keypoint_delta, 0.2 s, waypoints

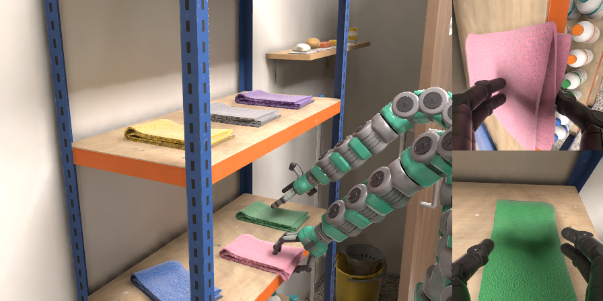R 187 637 1577, -62 65 44, 50 -10 86, 88, tips 0 -53 146, 12 52 147, -12 52 147. L 170 712 1279, -61 71 35, 61 71 -35, 56, tips 0 37 146, 12 -36 147, -12 -36 147. Camera 1671, 0 28 96, 100 1 0

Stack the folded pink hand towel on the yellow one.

R500500500i500500500m500500500 L502497499495494503506507497t500495500i500505500m500505500
